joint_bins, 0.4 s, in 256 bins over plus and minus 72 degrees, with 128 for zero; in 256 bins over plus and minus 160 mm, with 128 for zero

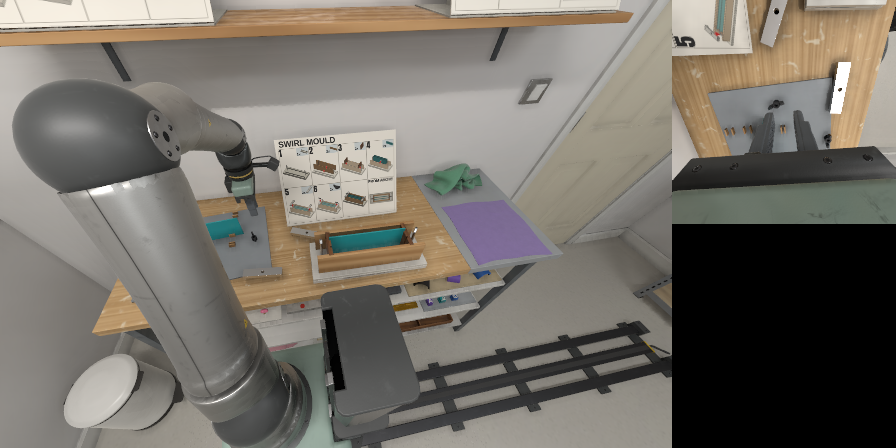R joints 71 17 -18 106 6 58 -95, 70 -468 1033, 0 0 -100, -6 100 0, 24. Torso joints 516. Base. Head -100 48. Camera -81 72 1526, -12 -66 -74, -98 17 0

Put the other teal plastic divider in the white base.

117 137 133 115 129 132 143 66 128 128 128 128 128 128
